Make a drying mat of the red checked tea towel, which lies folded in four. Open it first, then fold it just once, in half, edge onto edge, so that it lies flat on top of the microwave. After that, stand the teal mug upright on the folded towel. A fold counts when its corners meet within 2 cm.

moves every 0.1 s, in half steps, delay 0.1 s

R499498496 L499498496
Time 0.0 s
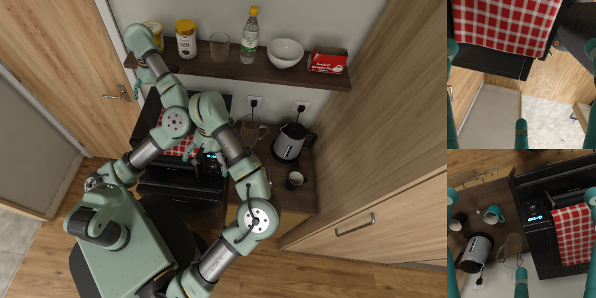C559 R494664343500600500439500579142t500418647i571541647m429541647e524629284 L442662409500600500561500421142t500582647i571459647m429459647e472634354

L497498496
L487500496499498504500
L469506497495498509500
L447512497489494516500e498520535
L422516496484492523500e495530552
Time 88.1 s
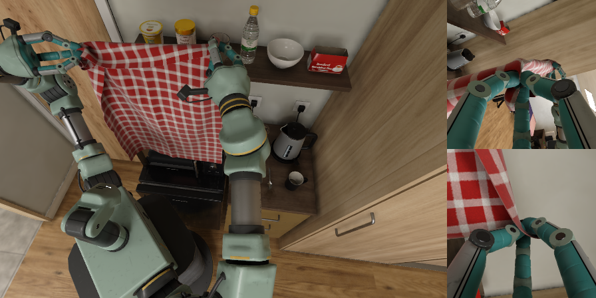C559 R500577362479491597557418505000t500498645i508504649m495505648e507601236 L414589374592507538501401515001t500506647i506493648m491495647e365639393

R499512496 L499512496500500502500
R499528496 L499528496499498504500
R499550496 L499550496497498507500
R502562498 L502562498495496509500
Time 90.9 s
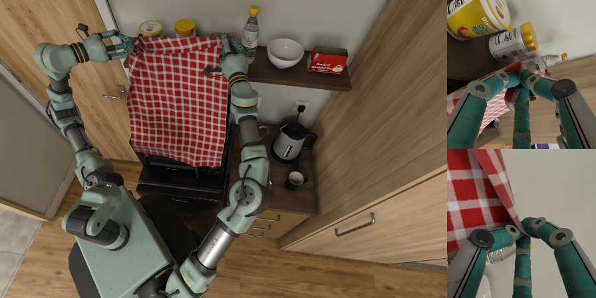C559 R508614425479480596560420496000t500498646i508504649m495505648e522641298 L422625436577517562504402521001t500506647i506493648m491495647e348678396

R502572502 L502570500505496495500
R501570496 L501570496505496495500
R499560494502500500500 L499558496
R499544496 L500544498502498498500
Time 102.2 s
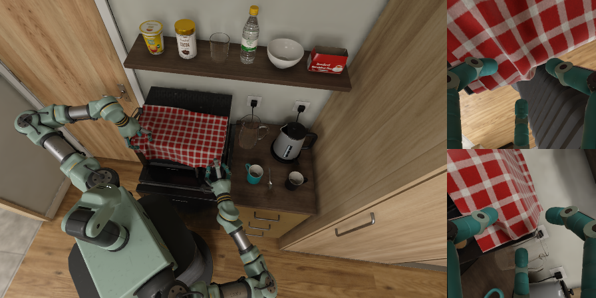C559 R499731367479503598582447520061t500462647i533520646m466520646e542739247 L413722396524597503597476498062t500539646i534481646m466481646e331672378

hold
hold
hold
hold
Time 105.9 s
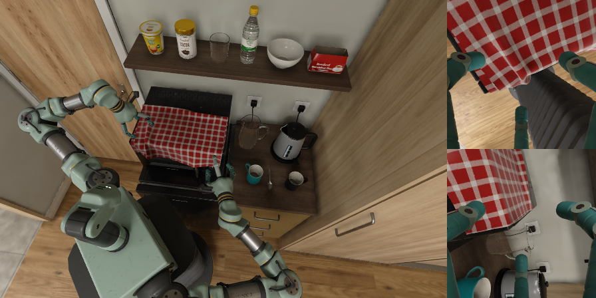C559 R501714360481520596574438528093t500445647i547527647m453527647e555712247 L415705405528595512596473497100t500559647i550471647m450471647e333671381

R489494551491506504500 L529502538531528513500
R488494549491506504500i501501500 L527502538533528512500t500508500
R490492548491508504500 L527500536533528512500
R490490548491508504500 L527500536533530512500t500501500
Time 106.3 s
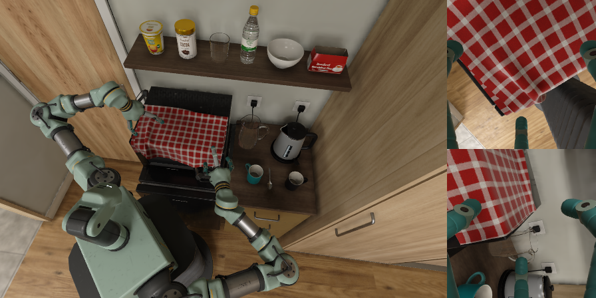C559 R499714369483525595576442529099t500442647i550529646m450529647e554710258 L420706413523594525596483476139t500578647i567461647m433461647e339672388

R490492548491508506500 L527500538533530512500
R491492550491508506500e485470562 L527502538533528514500
R489494551489508504500e483470562 L527502540533528514500
R489492551489506504500e482466560 L527502538533528514500
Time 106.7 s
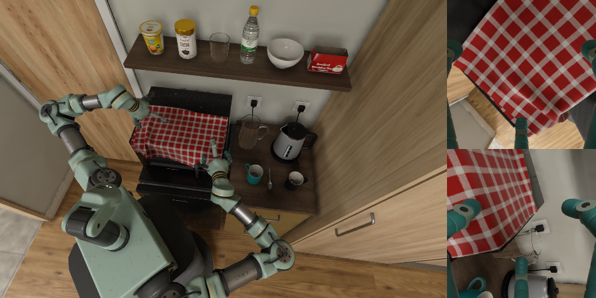C559 R498713378487530594579446528100t500442647i550529646m450529647e552706269 L425707420522589539591497458140t500578647i567461647m433461647e344674393

R488492549489506504500e480474556 L527502538533528512500
R490492548491506504500e477474555 L527504536533528512500
R490494546491506504500e475478553 L524502534533528512500
R490494544491508504500e475476551 L524504532533530512500
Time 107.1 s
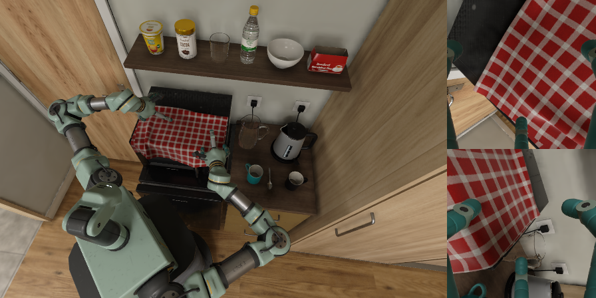C559 R496713389490537593582450529100t500442647i550529646m450529647e547700281 L430708428523581553581515443140t500578647i567461647m433461647e349678397

R490498544491508506500e474476549 L522506531531528513500
R490500546491506504500e474476547 L522510531529526513500
R491504552492506503500 L520516533526522510500
R487514565 L520530535518516507500
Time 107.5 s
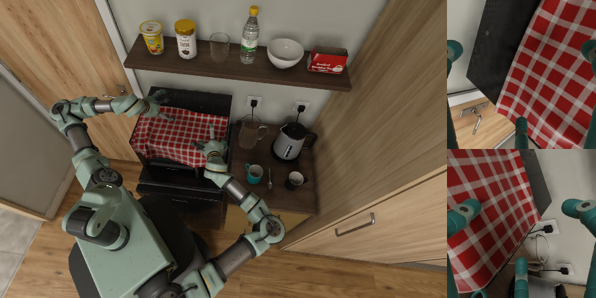C559 R495713396492541591584454528100t500442647i550529646m450529647e544697287 L434709434526574562570530435140t500578647i567461647m433461647e350679397

R485524576 L519542537
R486528570 L515544530
R489524555 L512538520
R495514527 L505520507
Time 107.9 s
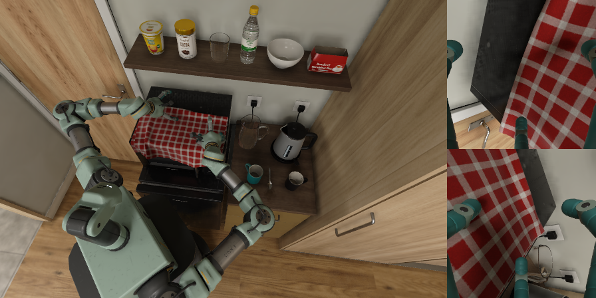C559 R492717409493543590585455528100t500442647i550529646m450529647e537698297 L437716441528571565566535433140t500578647i567461647m433461647e351681398

R497504509
hold
hold
hold
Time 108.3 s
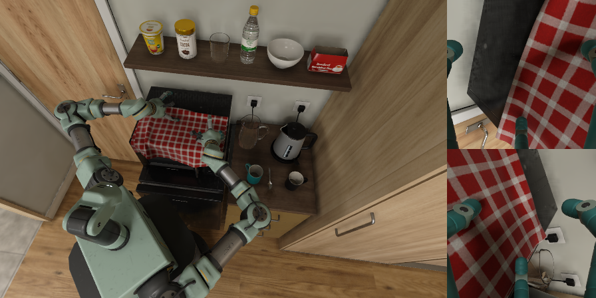C559 R492719411493542590585455528100t500442647i550529646m450529647e535700299 L438718441528571565566535434140t500578647i567461647m433461647e351682399

L500498498
R500500498 L500500498
R499504496 L500504498
R499506496 L499504496
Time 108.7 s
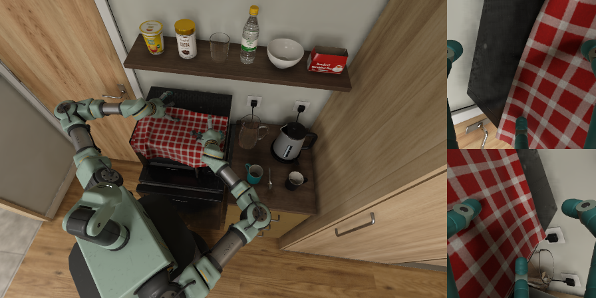C559 R492719412493542590585455528100t500442647i550529646m450529647e534700299 L438718441528571565566535434140t500578647i567461647m433461647e351682399

R499506494 L499506496
R499504496 L499504496
R499506496 L499506496
R499506496 L499506496
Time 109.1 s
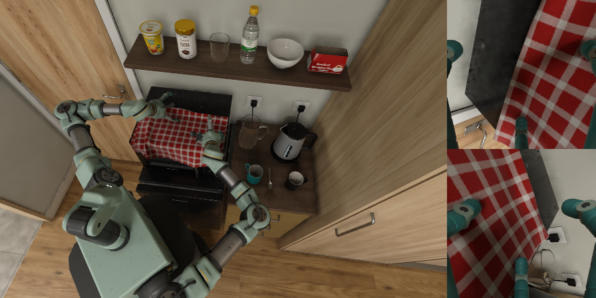C559 R492721411493542590585455528100t500442647i550529646m450529647e534701299 L438720441528571565566535434140t500578647i567461647m433461647e351682399

R499506496 L499506496
R499508496e498496502 L499506496
R500498498e496502503 L500498498
R500496498t500498500e498498502 Lm499501500
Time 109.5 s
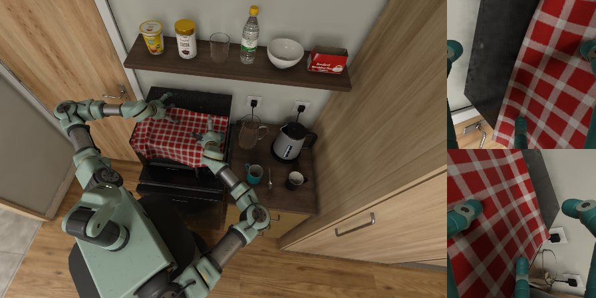C559 R492721411493542591585455527098t500444647i550529646m451530647e534702299 L438720441528571565566535434139t500578647i567461647m434460647e351682399

hold
Rt500498500m498499500 Lm498501500
Rt500498500 Lt500499500m498501499
R499498496
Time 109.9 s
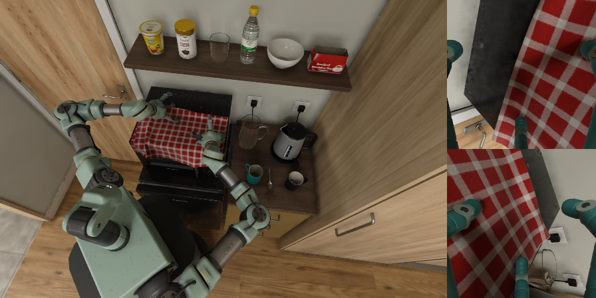C559 R492721411493542590585455528099t500443647i550529646m450529647e534702299 L438720441528571565566535434140t500578647i567461647m433460647e351682399

Rt500498500 L499498496m498501499
hold
Rt500497500
Rm498499500
Lm498502500
hold
R499500496
R500504498 L500502498t500501500
R501504504 L501504504
R502504512 L502504512
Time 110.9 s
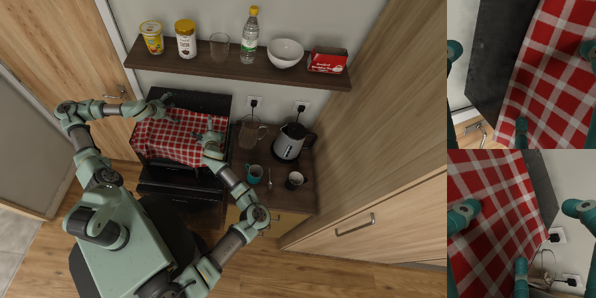C559 R492721411493542590585455528100t500442647i550529646m450529647e534702299 L437720441528571565566535434139t500578647i567461647m433461647e351682399

R502504524 L504504524
R505504538m498500500 L507504537m498501500
R504504546 L506504546t500499500
R506504546 L506504548
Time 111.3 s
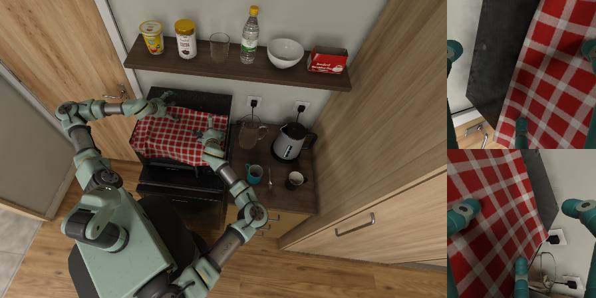C559 R493721415493542590585455528100t500442647i550529646m450529647e532701301 L438720445527571564566535434141t500579646i567461647m432461646e352683399

R505504540 L505504542
R505504530 L506504533
R503504520 L504504522m500503501
Lt500498501
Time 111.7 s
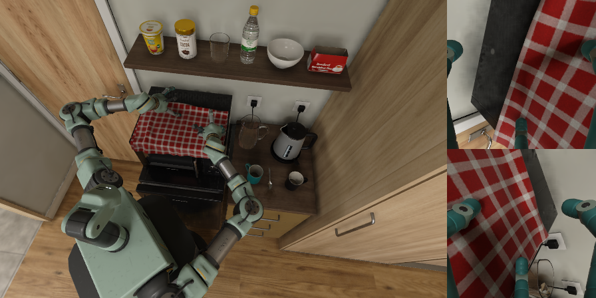C559 R493721422493542590585455528100t500442647i550529646m450529647e528699305 L439720452527572564566535433141t500579646i567461647m431460646e354686401

Rt500499499m497499500
Lm501504501
Rt500499500
hold
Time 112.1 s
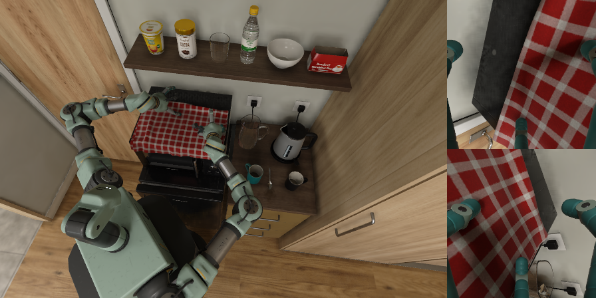C559 R493721423493542590585455528100t500442646i550529646m450529647e528699306 L439720452527572564566535433141t500578647i567461647m431460646e355686401

hold
Lm501504501
Lm502505501
hold
